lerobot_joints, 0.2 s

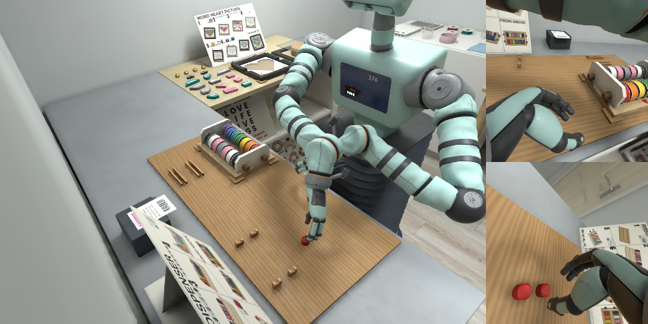R joints 93 -2 -64 53 65 -74 43, 567 207 66, 20 -17 -97, 64 77 0, 39, tips 13 13 105, 20 65 105, 5 65 105. L joints 48 49 -47 137 62 -78 129, 392 12 76, -17 -74 -64, -97 0 26, 30, tips 13 -18 104, 20 -61 106, 5 -61 106. Torso joints 193. Base. Camera 985 545 704, -44 -65 -62, -80 60 -6
{"right_j1.pos": 93.4, "right_j2.pos": -1.8, "right_j3.pos": -63.5, "right_j4.pos": 53.5, "right_j5.pos": 65.5, "right_j6.pos": -74.5, "right_j7.pos": 43.2, "right_grip.pos": 48, "right_thumb_x.pos": 12.9, "right_thumb_y.pos": 13.4, "right_thumb_z.pos": 104.9, "right_index_x.pos": 20.1, "right_index_y.pos": 64.8, "right_index_z.pos": 105.4, "right_middle_x.pos": 5.3, "right_middle_y.pos": 64.9, "right_middle_z.pos": 105.3, "left_j1.pos": 47.6, "left_j2.pos": 48.8, "left_j3.pos": -47.0, "left_j4.pos": 137.0, "left_j5.pos": 62.4, "left_j6.pos": -78.3, "left_j7.pos": 129.5, "left_grip.pos": 37, "left_thumb_x.pos": 12.8, "left_thumb_y.pos": -18.4, "left_thumb_z.pos": 104.0, "left_index_x.pos": 20.0, "left_index_y.pos": -60.8, "left_index_z.pos": 105.8, "left_middle_x.pos": 5.3, "left_middle_y.pos": -60.6, "left_middle_z.pos": 105.6, "t1.pos": 192.7, "forward.pos": 0.0, "left.pos": 0.0, "turn_left.pos": 0.0}

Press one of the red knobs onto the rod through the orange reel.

{"right_j1.pos": 93.5, "right_j2.pos": -1.9, "right_j3.pos": -63.5, "right_j4.pos": 53.2, "right_j5.pos": 65.5, "right_j6.pos": -74.4, "right_j7.pos": 43.0, "right_grip.pos": 48, "right_thumb_x.pos": 12.8, "right_thumb_y.pos": 12.8, "right_thumb_z.pos": 104.9, "right_index_x.pos": 20.1, "right_index_y.pos": 64.9, "right_index_z.pos": 105.4, "right_middle_x.pos": 5.2, "right_middle_y.pos": 65.0, "right_middle_z.pos": 105.3, "left_j1.pos": 47.7, "left_j2.pos": 48.7, "left_j3.pos": -47.0, "left_j4.pos": 137.0, "left_j5.pos": 62.5, "left_j6.pos": -78.4, "left_j7.pos": 129.5, "left_grip.pos": 37, "left_thumb_x.pos": 12.9, "left_thumb_y.pos": -18.1, "left_thumb_z.pos": 104.0, "left_index_x.pos": 20.1, "left_index_y.pos": -60.7, "left_index_z.pos": 105.8, "left_middle_x.pos": 5.2, "left_middle_y.pos": -60.7, "left_middle_z.pos": 105.9, "t1.pos": 192.7, "forward.pos": 0.1, "left.pos": 0.1, "turn_left.pos": 0.0}
